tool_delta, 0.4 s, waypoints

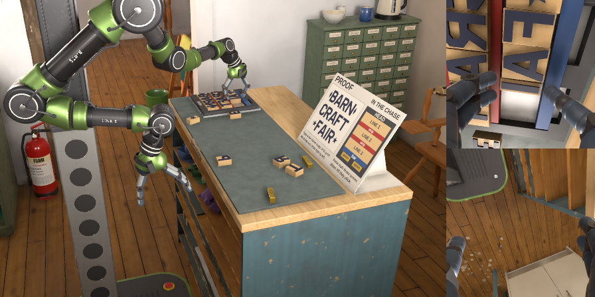R -177 780 1204, 27 96 5, 95 -27 17, 126, tips 0 -75 146, 12 74 147, -12 74 147. L 50 821 2080, -6 100 -4, 94 7 33, 54, tips 0 36 145, 12 -35 147, -12 -35 146. Base. Camera 876, 0 47 89, 100 1 0

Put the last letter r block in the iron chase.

R499499500499500500500i500500500m500500500 L498497470501500500501t500500500i500500500m500500500 B500500500
